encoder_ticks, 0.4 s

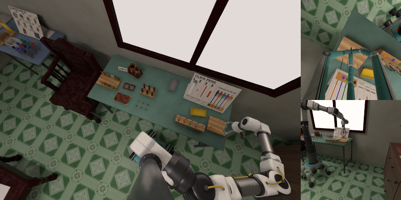R joints 69 54 -95 68 -93 65 89, 557 -379 890, -1 0 -100, -29 96 1, 1, tips 0 -6 199, 7 4 199, -5 3 199. Torso joints 540. Base. Head 39 69. Camera 20 24 2039, 28 23 -93, 63 -78 -1
2836,2660,963,2823,984,2789,3056,1,0,-6,199,7,4,199,-5,3,199,540,0,0,2048,2493,2830

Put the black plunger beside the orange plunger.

2824,2653,962,2812,980,2772,3055,0,1,2,197,-5,-2,193,6,-3,194,540,0,0,2048,2493,2830
